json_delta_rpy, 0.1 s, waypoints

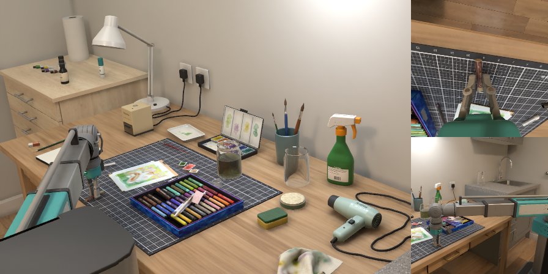R 675 -453 18, 0 0 -100, 98 21 0, 10. Camera -814 168 826, 75 -54 -38, -61 -79 -7

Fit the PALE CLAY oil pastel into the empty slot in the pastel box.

{"arm": {"position": {"x": 0.0, "y": 0.0, "z": 30.0}, "rotation": {"roll": 0.1, "pitch": -0.2, "yaw": -0.7}, "grip": 0.00}}
